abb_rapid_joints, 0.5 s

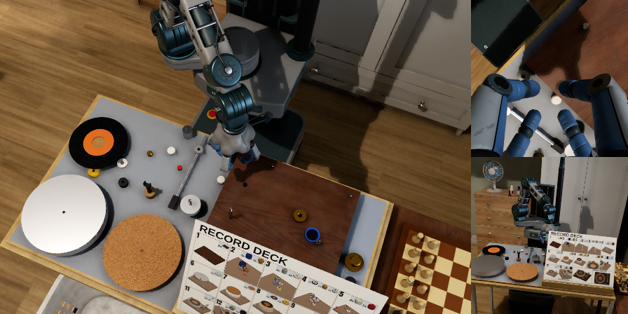R joints 61 -113 15 114 0 51 47, 358 128 873, 1 1 -100, 100 8 1, 41, tips 0 -30 158, 30 0 157, 0 30 157, -30 0 157. Torso joints 530. Base. Camera 907 370 2053, -41 -18 -89, -42 91 1
MoveAbsJ [60.9,-112.5,14.5,114.3,0.1,50.7,47.2], vmax, fine, tool0;
g_MoveTo 41.5;
Set_thumb [0.0,-30.5,157.6];
Set_index [30.4,0.0,157.3];
Set_middle [0.0,30.0,157.3];
Set_ring [-30.3,0.0,157.4];
Set_torso [529.6];
Set_base [0.0,0.0,0.0];

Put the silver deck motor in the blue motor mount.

MoveAbsJ [73.9,-111.6,1.2,131.5,0.0,47.2,33.4], vmax, fine, tool0;
g_MoveTo 41.4;
Set_thumb [0.0,-30.1,157.7];
Set_index [30.8,0.0,157.5];
Set_middle [0.0,30.4,157.4];
Set_ring [-30.7,0.0,157.5];
